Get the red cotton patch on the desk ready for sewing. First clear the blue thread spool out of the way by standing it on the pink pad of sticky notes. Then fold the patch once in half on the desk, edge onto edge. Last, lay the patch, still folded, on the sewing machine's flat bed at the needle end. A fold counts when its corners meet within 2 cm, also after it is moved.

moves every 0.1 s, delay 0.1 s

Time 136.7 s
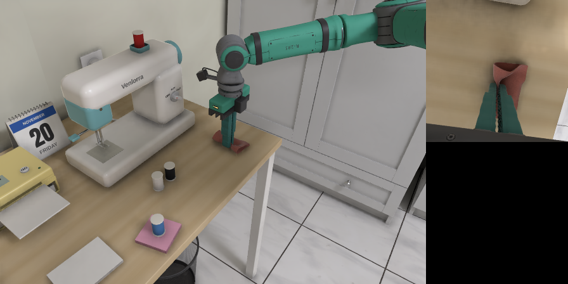C538 R514653447500600500559500581004e610562448

R504459506e506478504
R500456503e502478505
R495458499501499499500e496478505
R490469494504492500500
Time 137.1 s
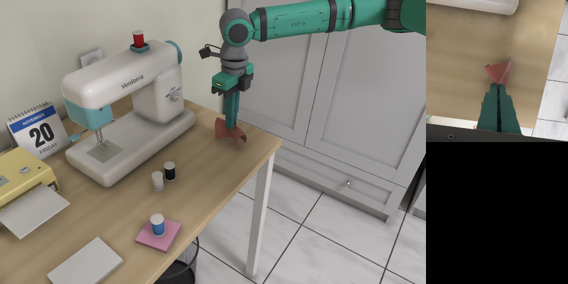C538 R514634449500600501559500581002e611553450

R486482491506484501500
R482490489508478501500
R478494486510475501500
R474497482511474502500
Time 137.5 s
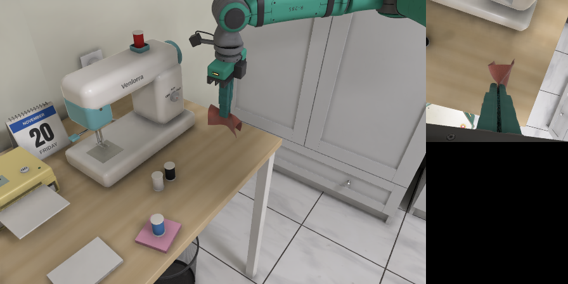C538 R508629445497600510537492592002e604546451

R470499479511474502500
R468500478511474502500e471496503
R468499478511474502500e471497502
R469499477510474502500
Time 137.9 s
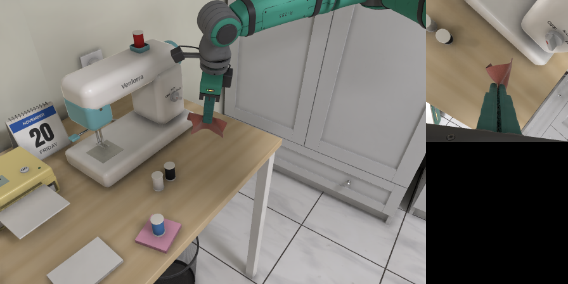C538 R495628436488597523500477597002e592544453

R468499477510474502500
R468499476510474502500
R468499477511474502500e467483498
R468499478511474502500e463468497
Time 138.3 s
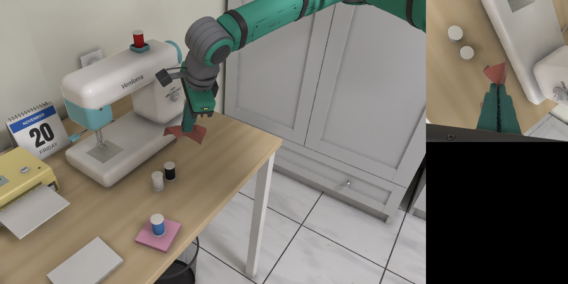C538 R482628426475592531465462586002e578539452

R470499479510475502500e461457494
R473498484510474502500e465454491
R474499488510475502500e468456489
R469500493506483501500e466467487
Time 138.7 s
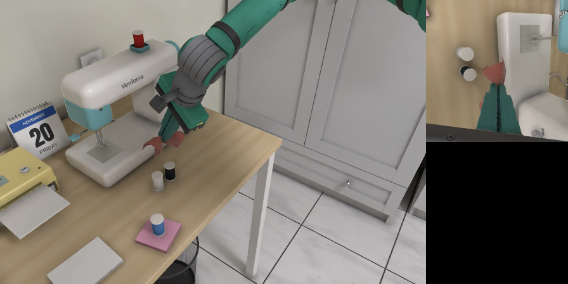C538 R469627418460586533438448559002e562520449

R462500497503492500500e466485487
R457501506501497500500e464488485
R455501513e465486484
R462500515
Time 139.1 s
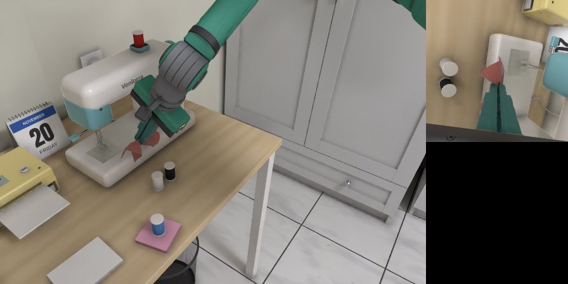C538 R453628419456584532432446549002e547513442

R473500513
R487500508
R496500502
hold
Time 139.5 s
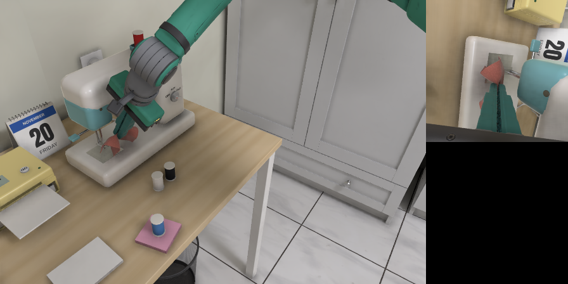C538 R443628423456584532432446549002e543513440

hold
hold
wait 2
R500501500
R503508498
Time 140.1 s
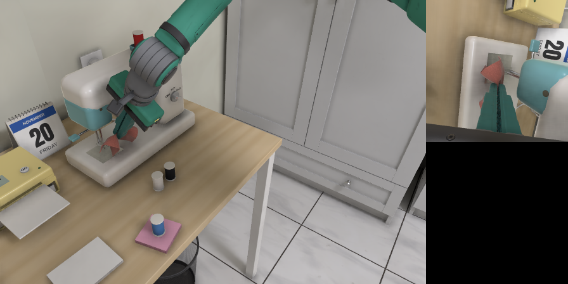C538 R443628423456584532432446549002e543514440

R506516496
R511517492
R514515489
R513514490
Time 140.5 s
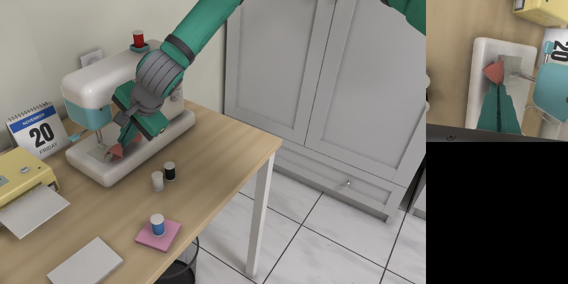C538 R448635419456584532432445549002e544519441

R508516494
R500514501
R492510506
R488506508
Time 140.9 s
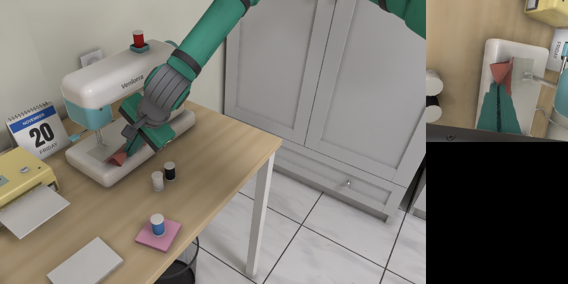C538 R448640420456584532432446549002e543523441

R488503508
R493501506
hold
hold
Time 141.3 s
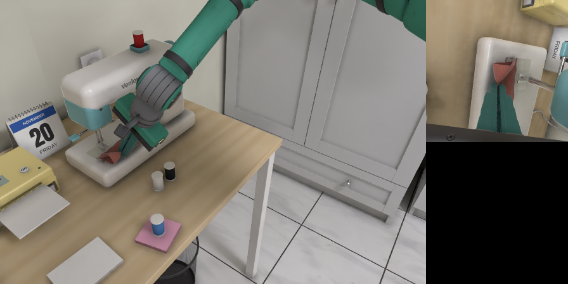C538 R444641422456584532432446549002e541524441

R499498501500500500513
R498495502500500500521
R499493500
R503490497500500500507
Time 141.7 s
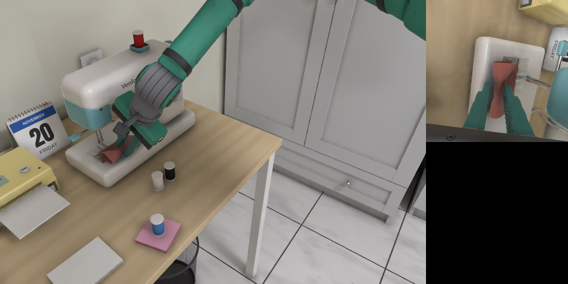C538 R444640422456584532432446549023e541523441

R511482492
R520475487500500500520
R529473480
R533474475500500500510
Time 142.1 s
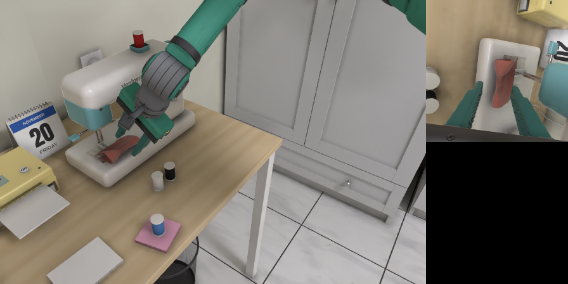C538 R454629415456584532432445549060e546514442

R530479478
R522485484
R511493492
R503498497
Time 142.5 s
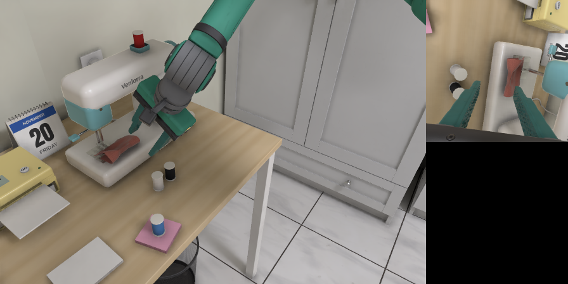C538 R461624409456584532433445549060e550509442

hold
R500500500
R500500500500500500540
R500500500500500500540
R500500500500500500540
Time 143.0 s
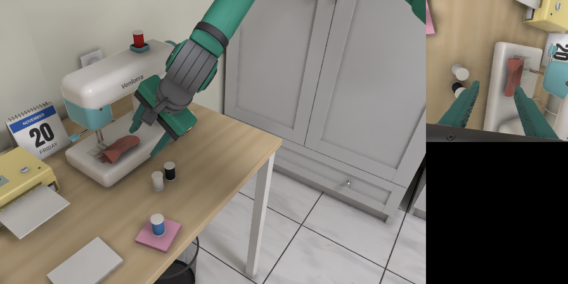C538 R461624409456584532432445549093e550509442

R500500500500500500527
hold
hold
hold
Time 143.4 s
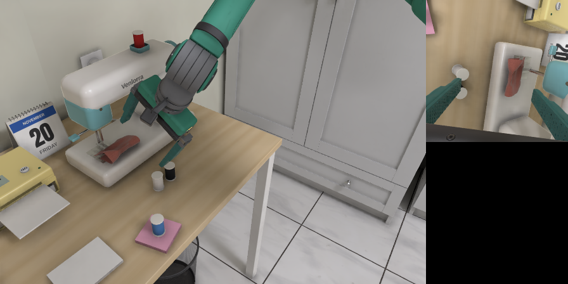C538 R461624409456584532432445549128e550509442

hold
hold
hold
hold
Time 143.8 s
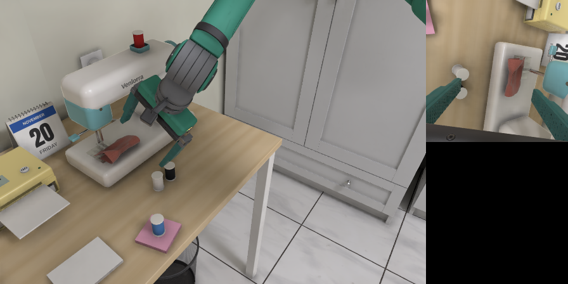C538 R461624409456584532432445549128e550509442

hold
hold
hold
hold
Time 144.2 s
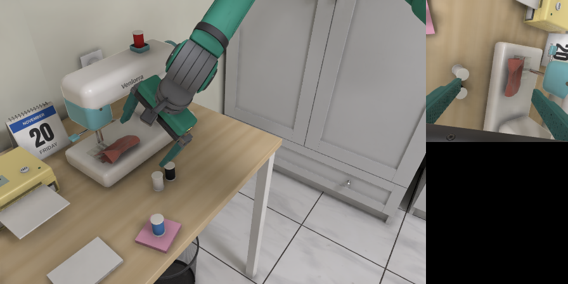C538 R461624409456584532432445549128e550509442

done
